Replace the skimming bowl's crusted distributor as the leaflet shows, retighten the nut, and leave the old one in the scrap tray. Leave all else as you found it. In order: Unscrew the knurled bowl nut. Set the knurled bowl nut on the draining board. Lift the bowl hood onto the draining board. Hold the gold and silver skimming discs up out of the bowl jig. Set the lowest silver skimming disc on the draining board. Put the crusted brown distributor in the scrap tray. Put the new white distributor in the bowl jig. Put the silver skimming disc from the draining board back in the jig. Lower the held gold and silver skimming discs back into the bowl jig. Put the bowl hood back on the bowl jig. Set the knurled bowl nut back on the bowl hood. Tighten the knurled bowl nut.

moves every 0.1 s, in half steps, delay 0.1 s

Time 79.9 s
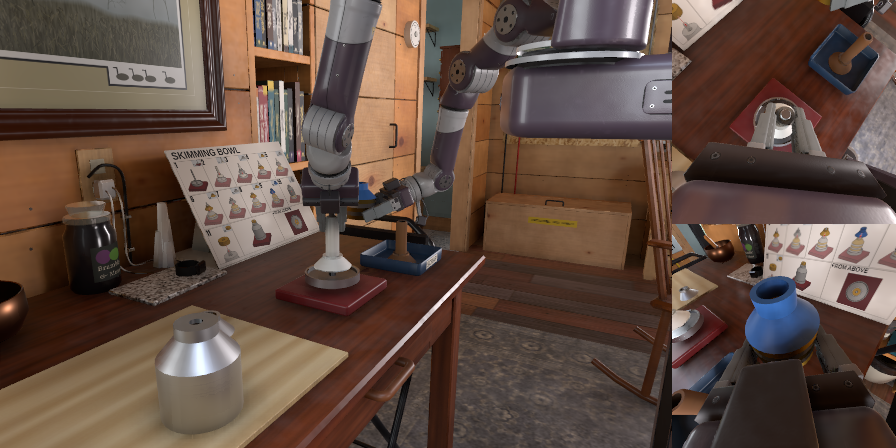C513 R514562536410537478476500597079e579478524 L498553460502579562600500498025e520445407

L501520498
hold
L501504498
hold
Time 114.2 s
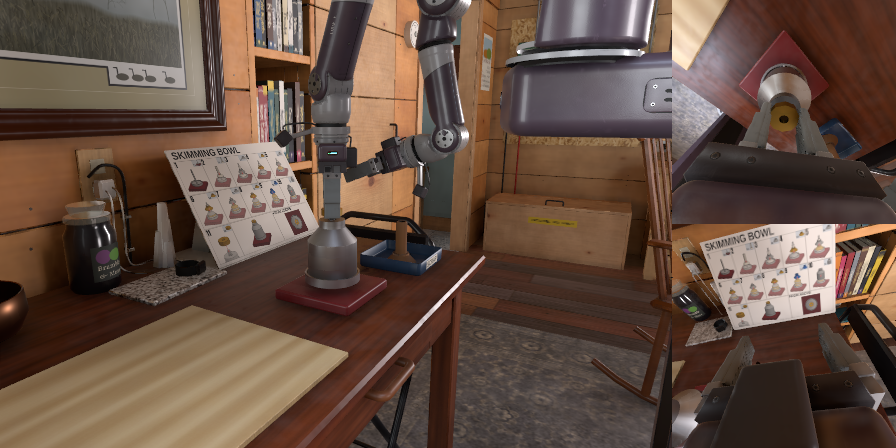C513 R512534517421537548552500585094e554445492 L498546459500600500494500600037e521431430

hold
L504504501500500500520
hold
L503502499
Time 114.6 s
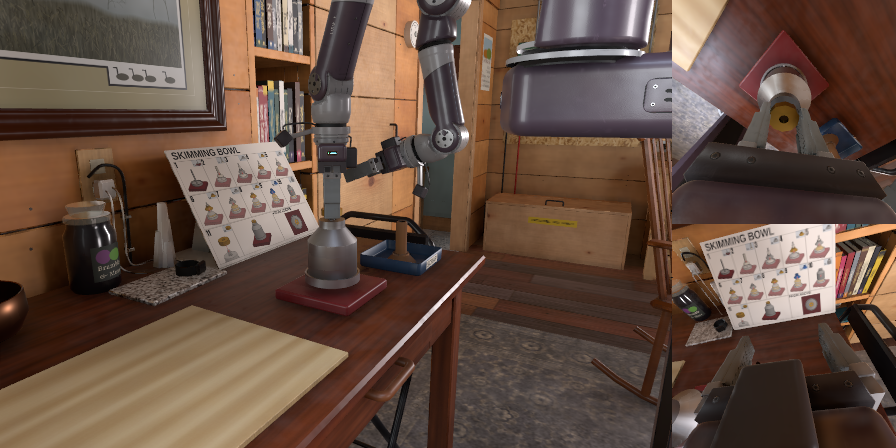C513 R512534517421537548552500585094e554445492 L498546460500600500495500600057e521431430

hold
L501500498500492500500
L501502498500454500500
L501502498500412500500
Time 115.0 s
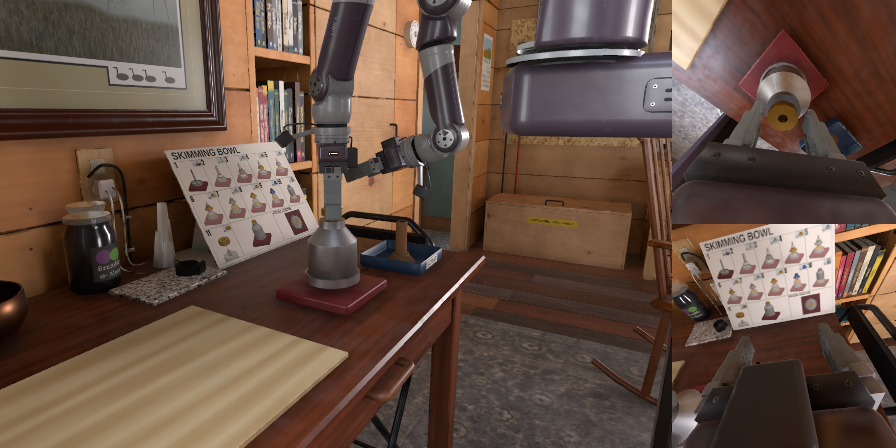C513 R512534517421537548552500585094e554445492 L498546460500600500490500599057e521431430

L501502498500388500500
L501500498500384500500
L501500498500384500500
L501500498500384500500
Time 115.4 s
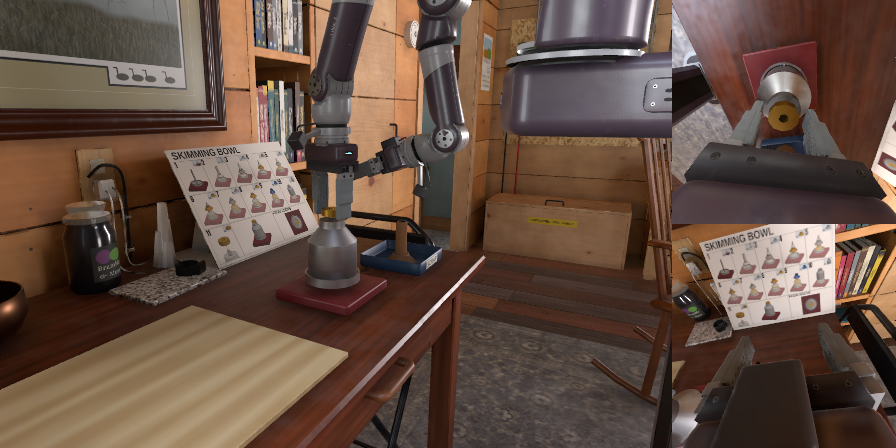C513 R512534517421537548552500585094e554445492 L498546460500600500422500563057e521431430

L501502498500384500500
L501502498500386500500
L501502498500384500500
L503500499500384500500
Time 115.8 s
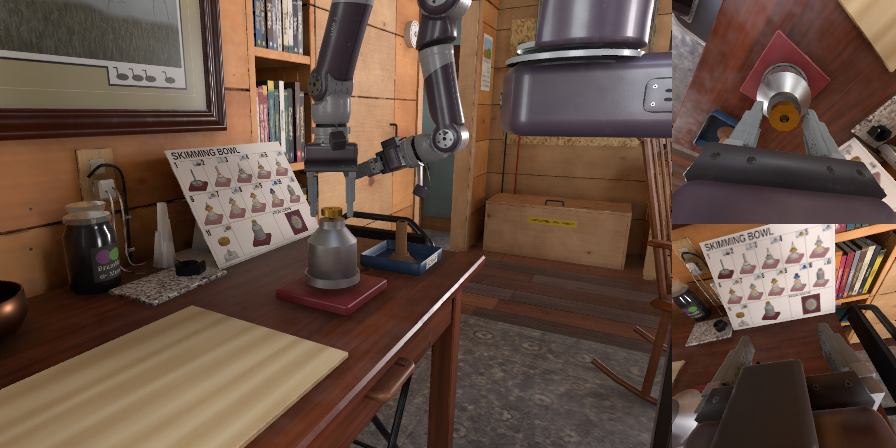C513 R512534517421537548552500585094e554445492 L498546459500600500401500485057e521431430

L503500499500384500500
L501500498500384500500
L501502498500384500500
L501502498500386500500
